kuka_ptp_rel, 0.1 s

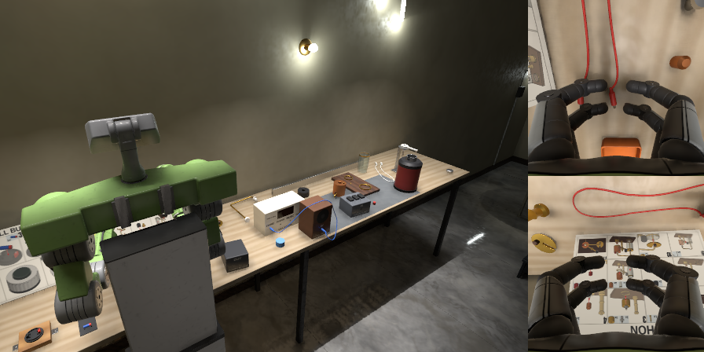R joints -1 -6 66 69 116 153 27, 553 -190 212, 26 0 -97, 0 100 0, 26, tips 19 -21 130, 18 21 131, -18 22 130, -18 -21 130. L joints -14 -23 82 37 47 -115 53, 474 64 45, 0 -15 -99, -100 -1 0, 22, tips 18 20 130, 18 -19 131, -18 -19 130, -18 18 130. Torso joints 743. Base. Camera -823 112 1085, 76 -47 -45, -53 -85 -1

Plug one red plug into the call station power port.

R: GRIP(26.6)
L: PTP_REL {A1 -0.20, A2 0.69, A3 -1.36, A4 -0.44, A5 -1.27, A6 1.75, A7 0.99}
L: GRIP(23.1)
